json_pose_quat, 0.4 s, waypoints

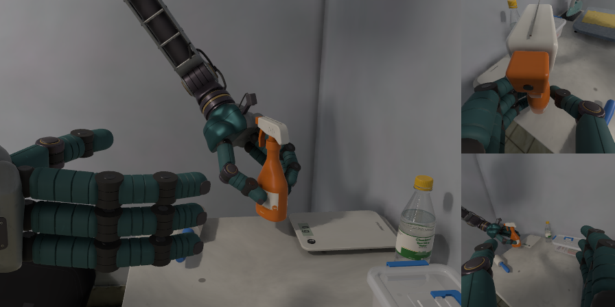R 645 -215 329, 85 53 -7, 52 -85 -10, 202, tips 0 -119 232, 37 116 235, 0 116 235, -37 116 235. L 896 208 112, 44 -69 -58, -84 -54 0, 44, tips 0 39 232, 37 -29 234, 0 -33 235, -37 -34 235. Camera 717 -767 553, 8 94 -34, 100 -9 0
{"right": {"position": [0.645, -0.215, 0.329], "rotation": [0.220, -0.712, -0.167, -0.645], "gripper": 0.202, "thumb": [0.000, -0.119, 0.232], "index": [0.037, 0.116, 0.235], "middle": [0.000, 0.116, 0.235], "ring": [-0.037, 0.116, 0.235]}, "left": {"position": [0.896, 0.208, 0.112], "rotation": [0.219, 0.780, -0.429, 0.400], "gripper": 0.044, "thumb": [0.000, 0.039, 0.232], "index": [0.037, -0.029, 0.234], "middle": [0.000, -0.033, 0.235], "ring": [-0.037, -0.034, 0.235]}}

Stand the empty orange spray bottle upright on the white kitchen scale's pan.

{"right": {"position": [0.646, -0.215, 0.328]}, "left": {"position": [0.962, 0.195, 0.123], "rotation": [0.157, 0.834, -0.307, 0.430], "gripper": 0.029, "thumb": [0.000, 0.020, 0.227], "index": [0.037, -0.023, 0.232], "middle": [0.000, -0.021, 0.232], "ring": [-0.037, -0.022, 0.231]}}
